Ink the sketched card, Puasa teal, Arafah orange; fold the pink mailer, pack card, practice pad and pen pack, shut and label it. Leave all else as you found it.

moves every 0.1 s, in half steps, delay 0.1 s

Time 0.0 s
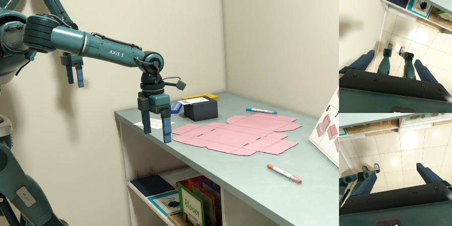C515 R479607575500600500551500414110e413525551 L393591722500600499551499414110e355477748

hold
B500499502
B500496507
B500492513
B500488520
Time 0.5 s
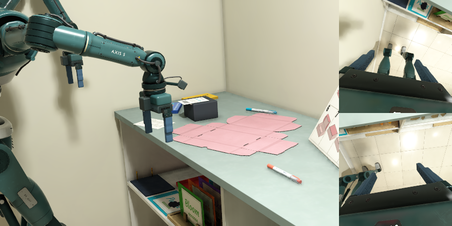C515 R482607577500600500553500415110e416525551 L392591722500600499553499415110e354477747

B500485527
B500481533
B500478539
B500474545
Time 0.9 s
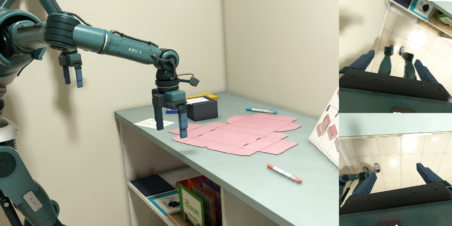C515 R493607585500600500561500421110e430525553 L390591720500600499561499421110e349477742

B501472549
B501470553
B501467557
B501465560
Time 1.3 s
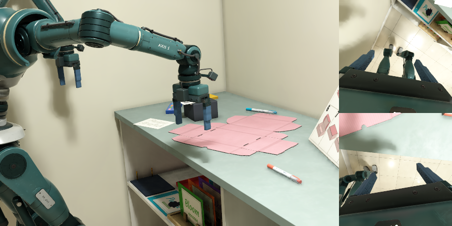C515 R510607602500600500573500431110e453525560 L386591718500600499573499432110e343477733

B501464563
B501463565
B502463566
B502462567
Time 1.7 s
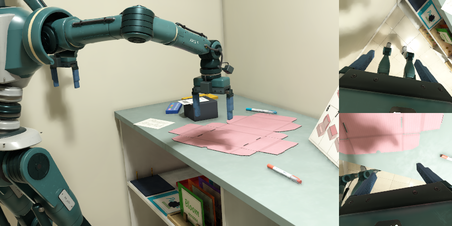C515 R527607625500600500585500447110e480525573 L383591715500600499585499448110e337477721

B501462566
B501463565
B501464563
B502465561
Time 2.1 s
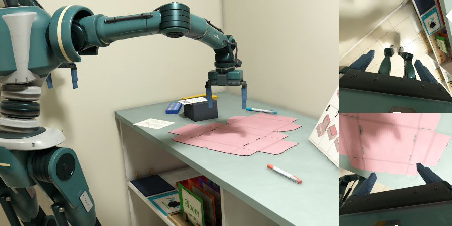C515 R540607651500600500594500465110e503525591 L380591710501600499594499466110e334477707

B501467558
B501469555
B501471550
B501474545
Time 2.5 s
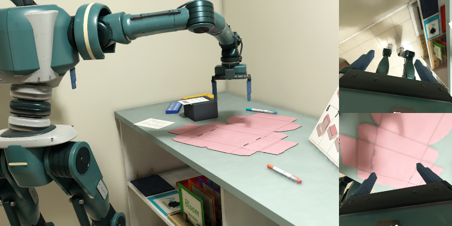C515 R546607676500600500598500482110e520525610 L378591707501600499598499482110e333477696

B500477540
B500481535
B500484529
B500487522
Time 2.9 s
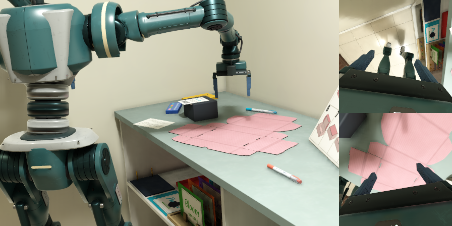C515 R547607692500600500600500492110e529525623 L377591704501600499600499493110e334477688

B500491515
B500495509
hold
B500499501
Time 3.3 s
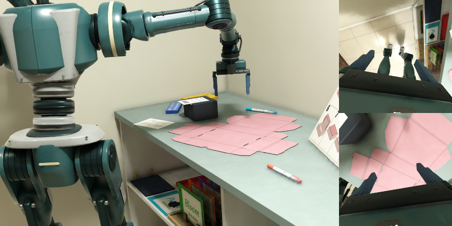C515 R547607696500600500600500496110e531525627 L377591704501600499600499496110e334477686

B500499502
B500498504
B499497506
B499496507
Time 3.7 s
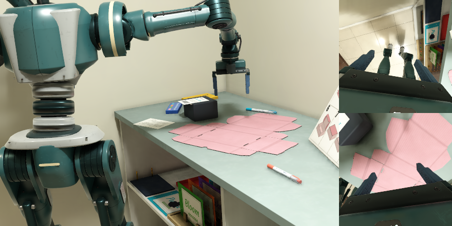C515 R547607698500600500600500497110e532525629 L377591703501600499600499497110e334477685

B500495508
B500494510
B500493511
B500493512
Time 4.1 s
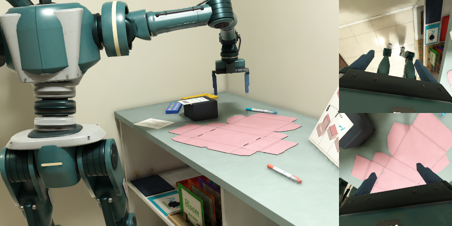C515 R547607702500600500600500500110e534525632 L377591702501600499600499500110e335477683

B500492513
B500492514
B500492515
B500491516
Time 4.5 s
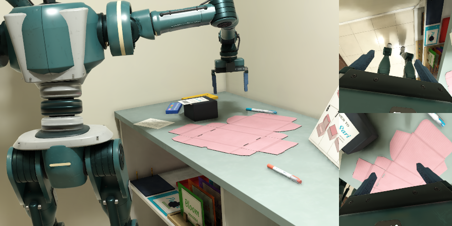C515 R547607708500600500600500504110e537525638 L377591701501600499600499504110e336477680

B500490517
B500490517
B500491517
B500491517
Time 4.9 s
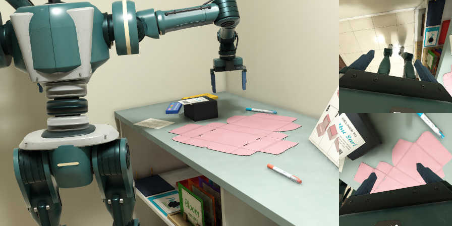C515 R546607716500600500600500509110e540525645 L377591700501600499600499510110e337477677

B500490517
B500490517
B500490517
B500490517
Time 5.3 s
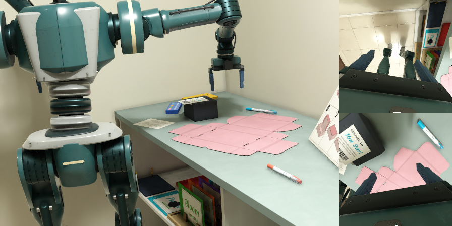C515 R545607724500600500599500514110e542525653 L377591699501600500599499515110e338477674

B500491516
B500491516
B500491515
B500492514
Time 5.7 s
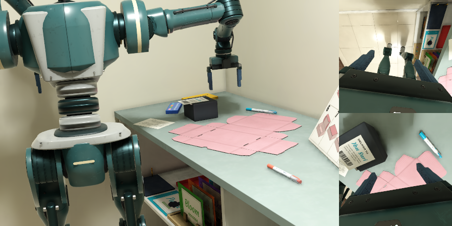C515 R544607731500600500598500519110e544525660 L377591698501600500598499520110e339477671

B500493513
B500493513
B500493512
B500494510
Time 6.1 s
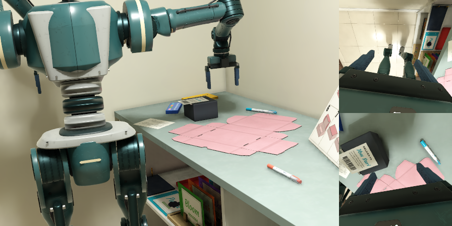C515 R542607736500600500597500523110e546525665 L377591697501600500597499524110e340477668

B499495508
B499496507
B500497506
B500498504
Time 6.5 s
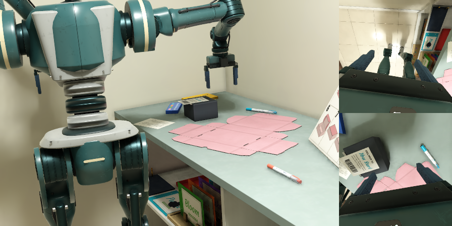C515 R541607739500600500597500525110e546525669 L377591696501600500597499526110e341477667

B500498503
hold
hold
hold
